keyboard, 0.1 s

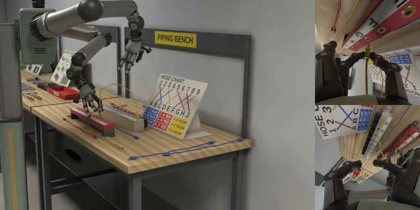R -115 261 2219, -6 88 47, -53 37 -76, 24, tips 0 -22 129, 23 103 129, 0 20 131, -23 103 129. L -299 497 2220, 60 75 -28, 40 3 92, 6, tips 0 13 144, 23 -79 145, 0 -11 145, -23 -79 145. Base. Camera 608, 0 21 98, 100 0 0

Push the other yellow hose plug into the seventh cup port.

R> d3 f3 w3 k2 e3 j2 x1 L> f2 x6
